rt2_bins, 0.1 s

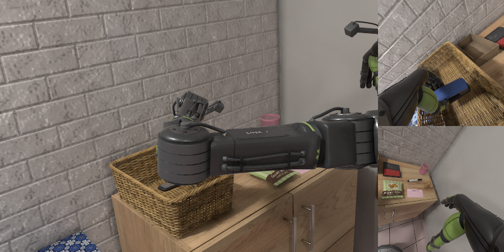R 354 67 325, 0 0 -100, 100 0 0, 96, tips 15 -12 123, 21 106 124, 4 106 125, -13 107 122, -28 104 102. L 305 596 150, 0 0 -100, -71 -71 0, 30, tips 15 -25 124, 21 -70 126, 4 -70 125, -13 -69 122, -28 -66 109. Camera -633 424 591, 94 13 -32, 11 -99 -10

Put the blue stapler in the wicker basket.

0 128 128 128 128 128 128 0 128 128 128 128 128 128 128 128 128 128 128 128 128 128 128 127 128 114 128 128 128 215 128 128 128 128 128 128 128 128 128 128 128 128 128 128 128
